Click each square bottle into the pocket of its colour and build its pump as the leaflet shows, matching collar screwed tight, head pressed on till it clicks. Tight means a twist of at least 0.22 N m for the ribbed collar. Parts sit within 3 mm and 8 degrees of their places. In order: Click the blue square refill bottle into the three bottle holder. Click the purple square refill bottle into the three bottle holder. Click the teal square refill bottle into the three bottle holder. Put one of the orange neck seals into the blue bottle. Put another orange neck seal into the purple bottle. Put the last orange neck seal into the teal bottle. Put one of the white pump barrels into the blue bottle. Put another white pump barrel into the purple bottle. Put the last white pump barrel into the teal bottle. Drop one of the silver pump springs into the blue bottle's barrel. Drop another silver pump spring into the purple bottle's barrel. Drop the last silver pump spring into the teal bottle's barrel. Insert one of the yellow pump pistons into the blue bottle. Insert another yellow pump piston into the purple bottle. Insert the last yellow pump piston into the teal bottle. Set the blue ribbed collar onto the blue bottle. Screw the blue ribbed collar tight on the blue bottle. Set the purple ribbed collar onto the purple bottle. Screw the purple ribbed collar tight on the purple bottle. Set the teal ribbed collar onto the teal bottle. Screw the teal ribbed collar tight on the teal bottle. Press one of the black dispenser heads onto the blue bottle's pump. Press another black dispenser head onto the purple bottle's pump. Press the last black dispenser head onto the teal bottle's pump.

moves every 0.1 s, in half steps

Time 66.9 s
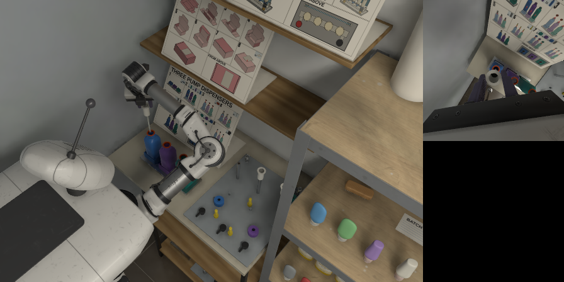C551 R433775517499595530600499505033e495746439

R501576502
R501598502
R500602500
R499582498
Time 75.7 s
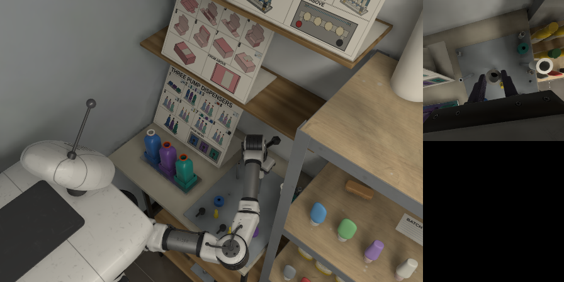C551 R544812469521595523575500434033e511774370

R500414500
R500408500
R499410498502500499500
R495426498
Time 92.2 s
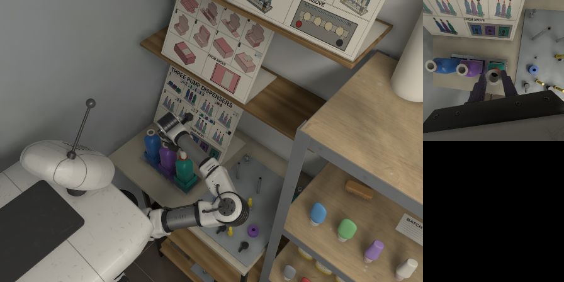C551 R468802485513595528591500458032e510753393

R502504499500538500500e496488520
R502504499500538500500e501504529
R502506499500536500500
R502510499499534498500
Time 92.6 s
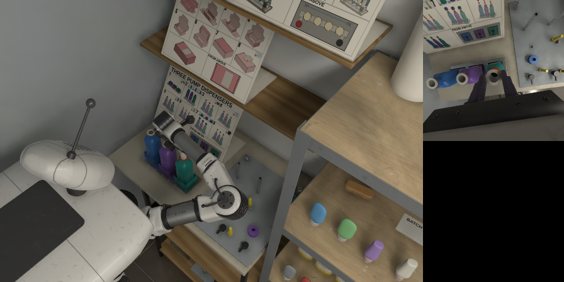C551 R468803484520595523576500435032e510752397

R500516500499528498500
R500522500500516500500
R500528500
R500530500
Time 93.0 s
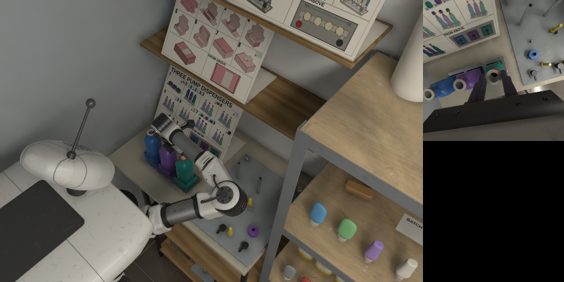C551 R468808484523595521569499427032e509750400

R500530500
R500524500
R500516500
R500508500
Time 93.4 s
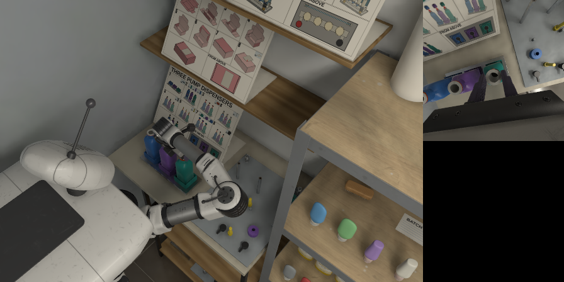C551 R468812484523595521569499427032e510752400

hold
hold
R500500500500502500500
hold
hold
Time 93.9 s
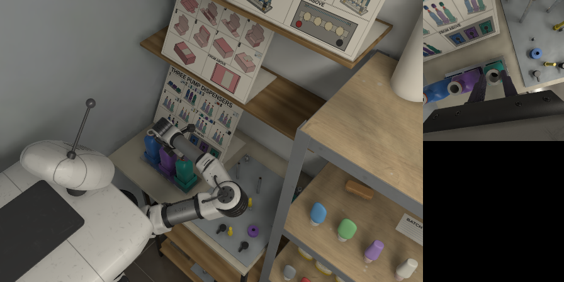C551 R468812484523595520568499427032e510752400

R500498500500500500514
hold
R500500500
hold
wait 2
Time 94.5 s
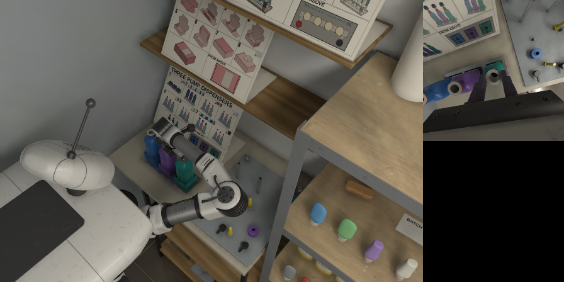C551 R468812484523595520568499427032e510752400

hold
hold
hold
hold
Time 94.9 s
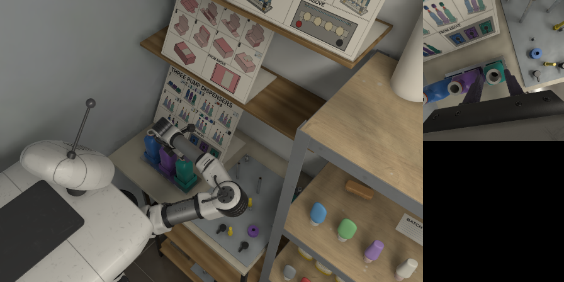C551 R468812484523595520568499427046e510752400

hold
hold
hold
hold
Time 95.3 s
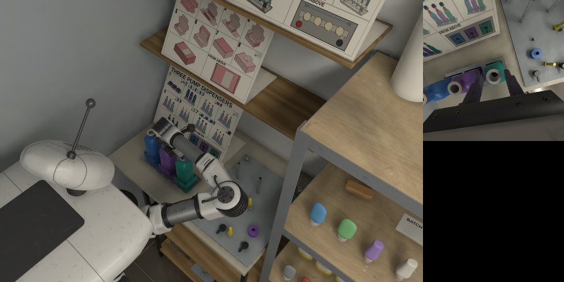C551 R468812484523595520568499427046e510752400

R503480501
R511462499
R537458497499500498500
R565468496499502498500
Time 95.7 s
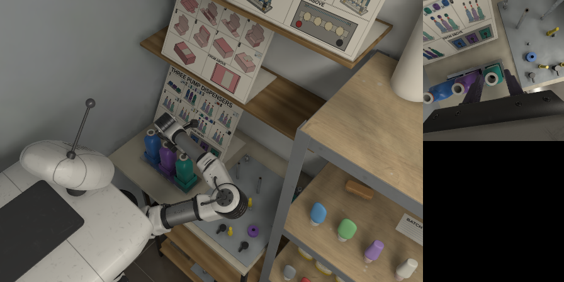C551 R474805484524595520568499427046e509750398

R592488496499504498500
R606508496498504496488
R610524496
R609530494499502498500
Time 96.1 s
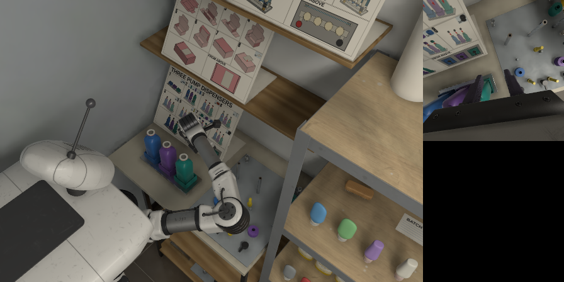C551 R492807483525595519567497426046e511755388

R609534494499504498500
R607536495498504496500
R606536494498504496500e506534486
R605536494499504498500
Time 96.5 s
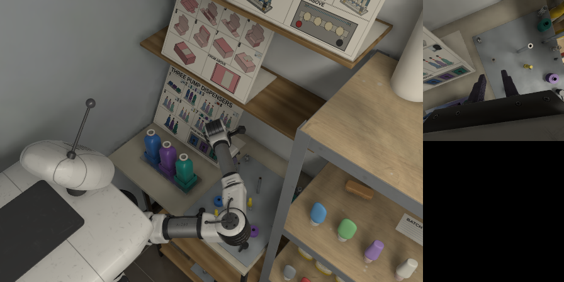C551 R518815482527595517565495424034e512762383

R605538494499506498500
R606538492497506499500
R605536490495508503500
R604534488494510505500
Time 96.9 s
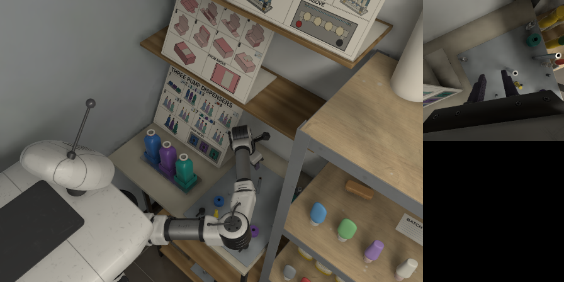C551 R540823480526596512561494421034e513767383

R603532486492512511500
R604530484488512515500
R603528477488514520500
R601524474488516521500
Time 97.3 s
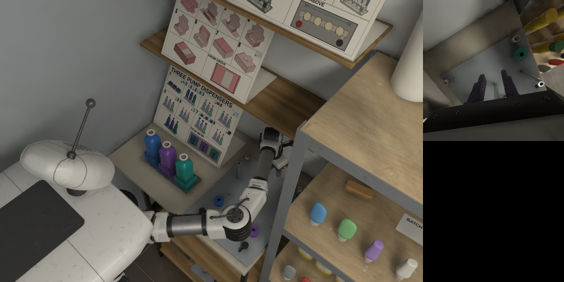C551 R562829476515599502553494416034e515772391

R599526470490514521500
R592532469494510519500
R576542469499508516500
R560548472503504510500
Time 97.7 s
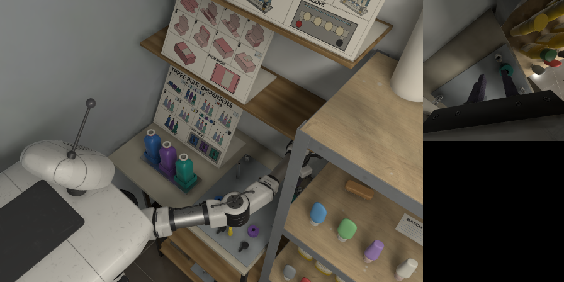C551 R580837469501600498548498412034e515778406

R536546482
R517536494501500502500
R504520500
hold
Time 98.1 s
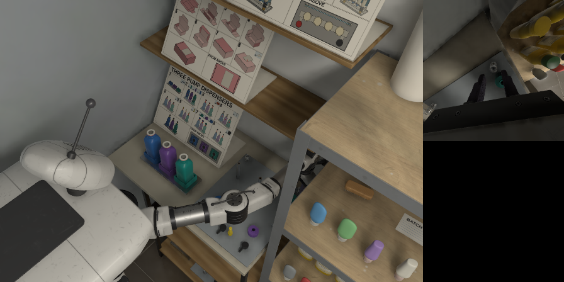C551 R584843467499600499548500412034e514782411

hold
hold
R506512504501500497500
R512524505
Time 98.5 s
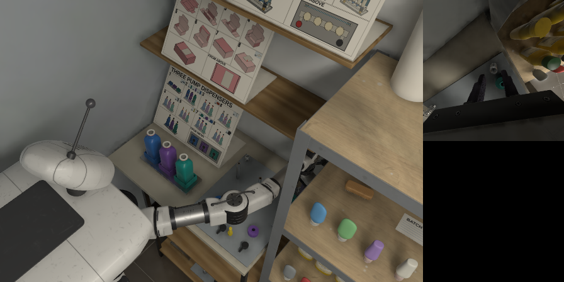C551 R585845468500600499548499412034e514783411

R509528504
R504522503
R500514500
hold
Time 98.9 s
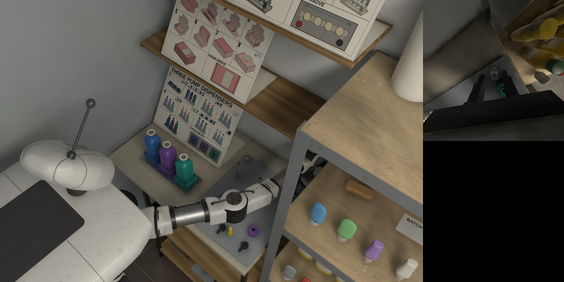C551 R585849468500600499548499412034e514785413

hold
R502500499500500500466
hold
R500500500
hold
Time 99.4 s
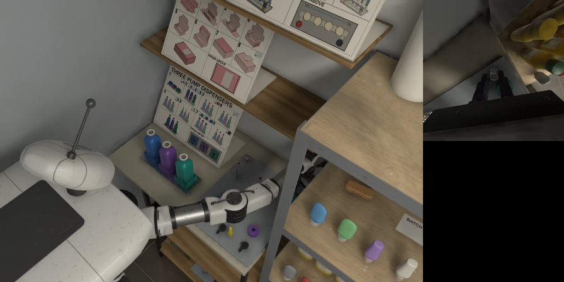C551 R586849468500600499548499412017e514785413

hold
hold
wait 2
R496478502
R492456506501500497500
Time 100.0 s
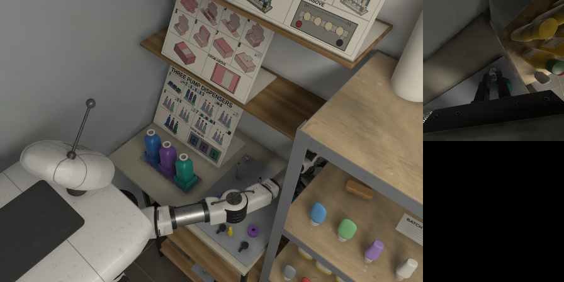C551 R585847468500600499548499412016e514784413

R471440517499502494500
R445436530500504491500
R423442539500504487500
R411452540503502483500
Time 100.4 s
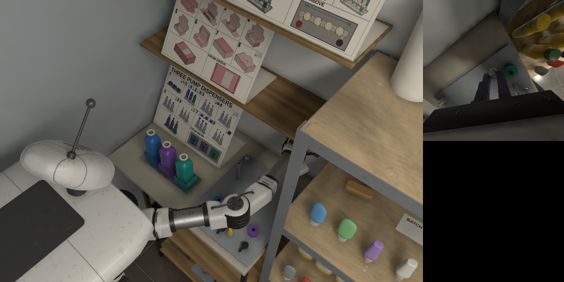C551 R575835474508600499546496411016e515776403

R402464540508498480500e499476436
R400468537512496479500
R396470534512494480500
R396470534512494480500
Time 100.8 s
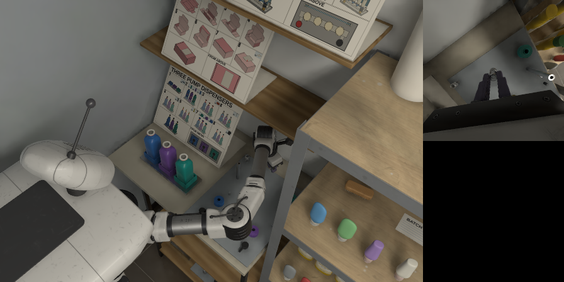C551 R554828481523597507547495412016e515771391

R396468534511494486500
R396464534508494489500
R396460534506496495500
R395460535
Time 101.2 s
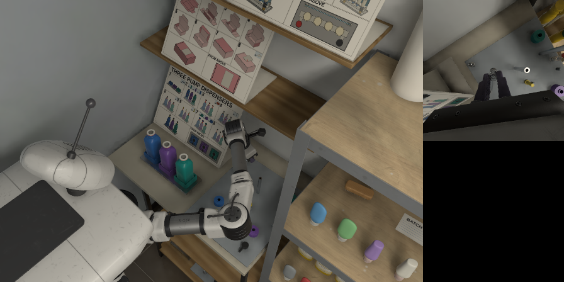C551 R532820488532594514550496414016e513764390

R394462533500500504500
R393464532498500505500
R393466532496500509500
R393468532496500509500e493484557
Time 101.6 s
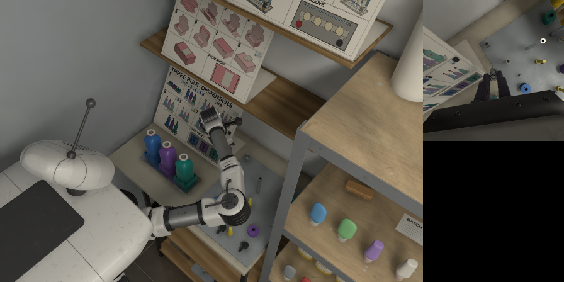C551 R510812495529595513550497413016e512758399

R393468532495500512500
R392468530495500512500
R390468531495502512500
R390470531495502512500
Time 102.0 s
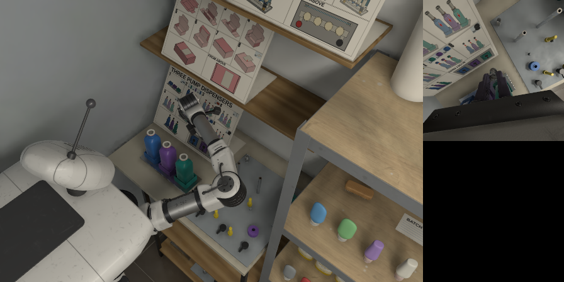C551 R487806501521597509550497413016e509754412

R391470532494500514500
R393470532494500514500
R390472531496502513500
R388476532495502512500
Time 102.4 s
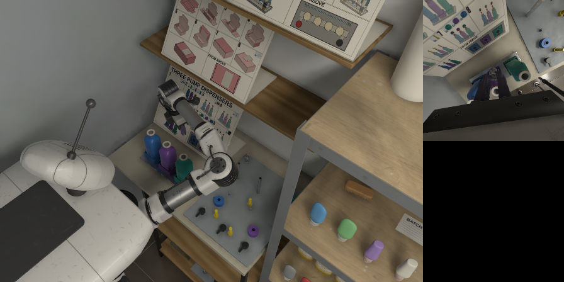C551 R464799508512599505549498413016e503750428

R388480532495502512500
R390488531496502513500
R398508529496502513500
R413526523495500512500
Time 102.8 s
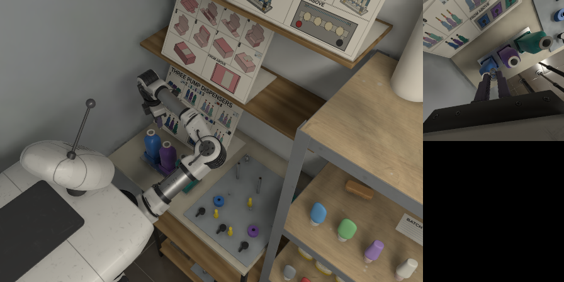C551 R441797514504600501548499412016e494749443

R445536516
R475536508
R494524501501500502500
hold
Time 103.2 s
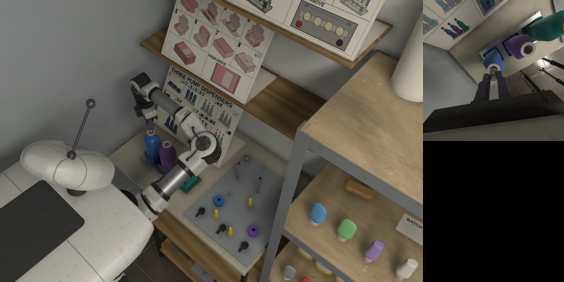C551 R433804516501600499548499412016e492753449

hold
hold
hold
R499504498
R499508498
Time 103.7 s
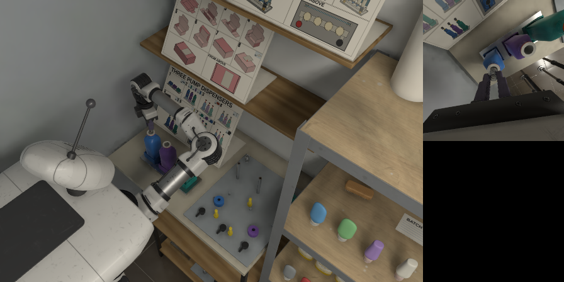C551 R433804516500600499548499412016e492753448

R499512498
R500516500
R500526500
R500532500
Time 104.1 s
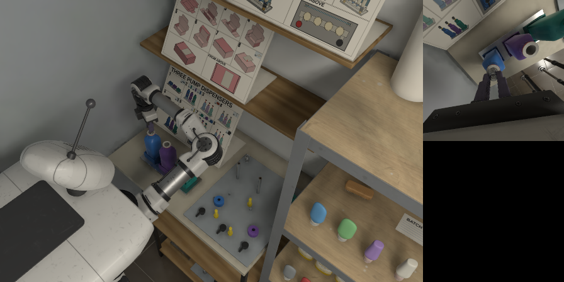C551 R433808516501600499548499412016e493755449

R500530500
R500520500
hold
R500504500
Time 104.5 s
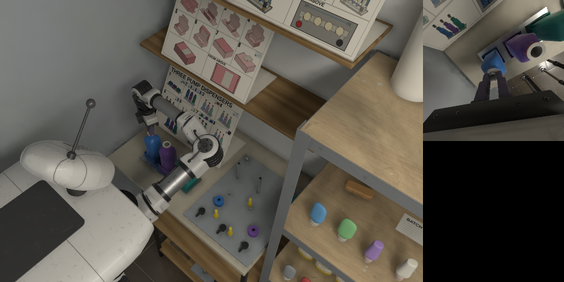C551 R433812516500600499548499412016e493757449

hold
R500500500
R500500500500500500515
R500500500500500500514
hold
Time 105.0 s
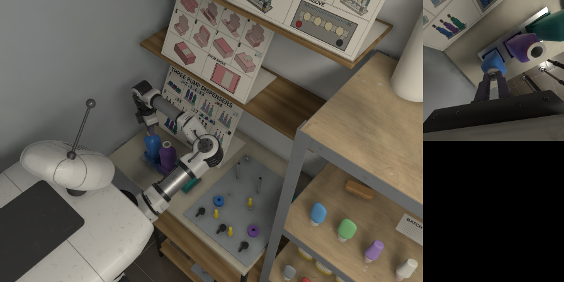C551 R433813516500600499548499412020e493757449

hold
hold
hold
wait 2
R502482499500502500500
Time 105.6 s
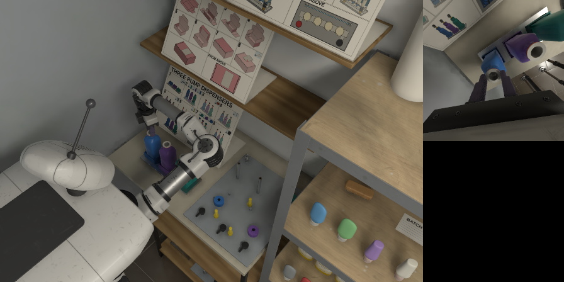C551 R433813516500600499548499412030e493757449

R509464496501506502500
R534458487501516506500
R559466479499528512500
R582486472499538516500
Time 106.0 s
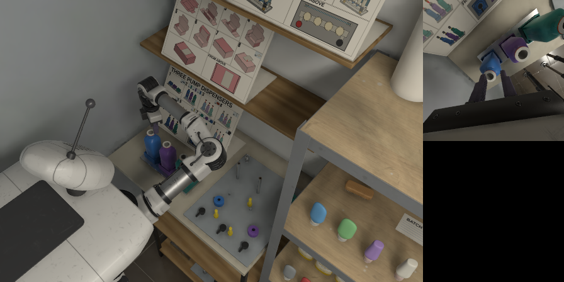C551 R440805513496600500537501407030e497755442

R592506469502544517504
R597520467505546518500
R597528469505546518500
R597534469505544518500
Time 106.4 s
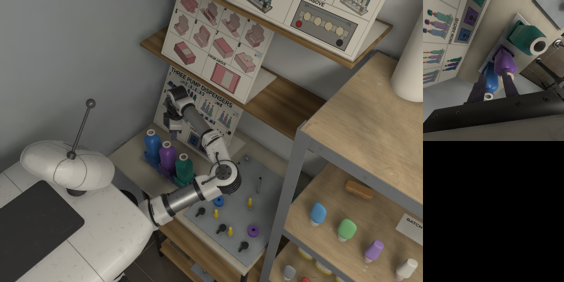C551 R457807508485599505509506401034e508761423

R596536472505542515500
R597538474507540514500
R596538477507538514500
R597536480507534514500
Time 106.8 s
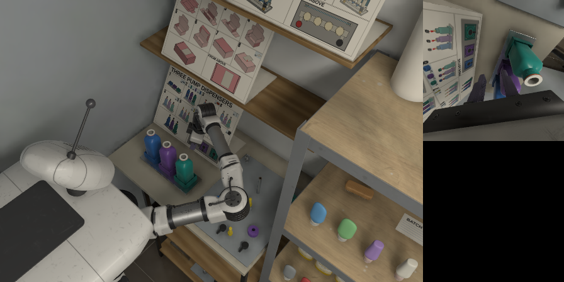C551 R480816501476596516474510404034e514770404

R600534481507528514500
R603530486504518513500
R603526491502512513500
R602524498502504513500
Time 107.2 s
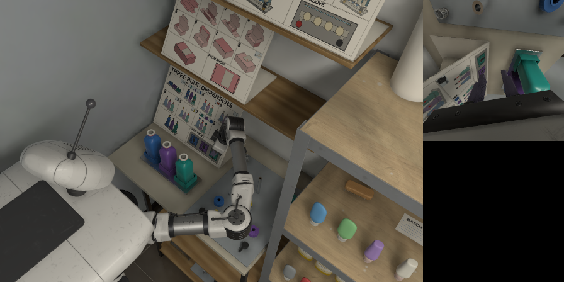C551 R501823499469592524459510409034e515779395

R603524504501498511500
R601526514498492510500
R598528522496486511500
R590532528496482509500
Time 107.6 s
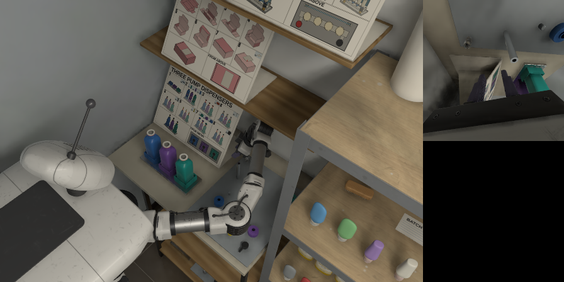C551 R523828501460589521463505407034e515784404

R581536533496482506500
R564542533496482506500
R544550529496482506500
R523550524497484504500
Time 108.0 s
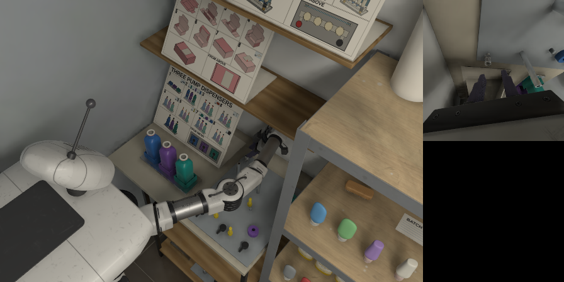C551 R537837507452587513475501403034e510787428

R504542516498490501500
R494528510499494498500
hold
hold
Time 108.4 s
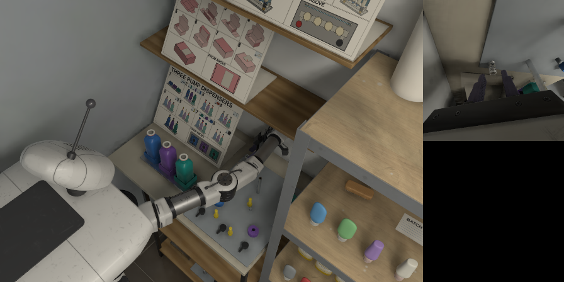C551 R537843509451586510480500402034e506789436

hold
hold
R493514504
R486528507
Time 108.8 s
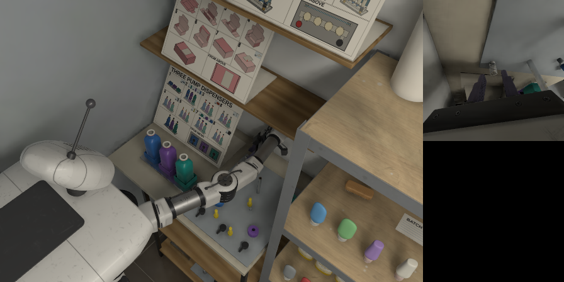C551 R536845510451587510480500402034e506789435

R485530505
R490520503
R494510501
hold
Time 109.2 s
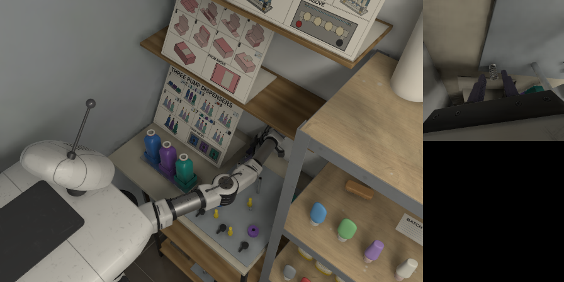C551 R534848511451587510480500402034e507792434

hold
R500500500500500500466
hold
hold
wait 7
